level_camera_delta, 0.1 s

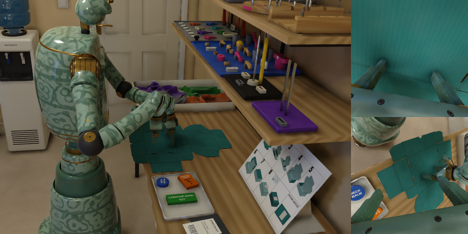R -59 724 1385, -6 82 57, -8 -58 81, 110. L 12 933 1672, 10 99 3, -25 0 97, 90. Base. Camera 1689, 2 43 90, 100 -4 0

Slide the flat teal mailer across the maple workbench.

R500500500 L481503493500505500500
